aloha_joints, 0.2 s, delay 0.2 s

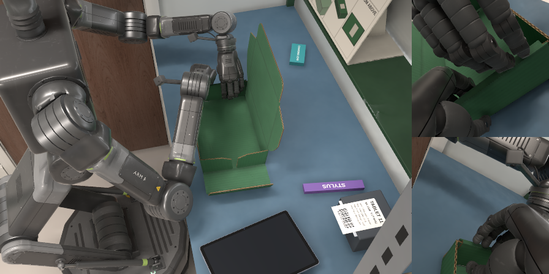R joints 30 16 -46 114 43 -68 -2, 382 70 83, 5 25 -97, 46 85 25, 27, tips 15 27 124, 21 67 126, 4 70 126, -13 67 121, -27 69 109. L joints 47 19 -41 75 76 -88 -68, 478 78 25, 0 0 -100, 21 98 0, 11, tips 15 -39 123, 21 -65 125, 4 -65 125, -12 -65 122, -28 -64 109. Torso joints 306. Base. Camera 127 -851 1036, 18 60 -78, 94 -33 -4
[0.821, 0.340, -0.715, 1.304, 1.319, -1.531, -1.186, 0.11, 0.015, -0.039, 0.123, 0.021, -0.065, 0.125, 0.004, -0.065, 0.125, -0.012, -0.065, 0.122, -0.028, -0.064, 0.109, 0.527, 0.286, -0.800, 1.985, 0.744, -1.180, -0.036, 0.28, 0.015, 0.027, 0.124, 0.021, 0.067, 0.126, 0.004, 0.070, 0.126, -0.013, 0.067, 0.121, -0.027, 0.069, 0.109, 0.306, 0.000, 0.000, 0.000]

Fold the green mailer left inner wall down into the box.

[0.821, 0.341, -0.715, 1.306, 1.318, -1.532, -1.183, 0.27, 0.015, -0.026, 0.124, 0.021, -0.067, 0.125, 0.004, -0.067, 0.125, -0.012, -0.068, 0.122, -0.027, -0.070, 0.109, 0.572, 0.243, -0.815, 1.956, 0.737, -1.269, 0.016, 0.15, 0.015, 0.027, 0.124, 0.021, 0.066, 0.125, 0.005, 0.046, 0.119, -0.013, 0.067, 0.121, -0.027, 0.069, 0.109, 0.306, 0.000, 0.000, 0.000]
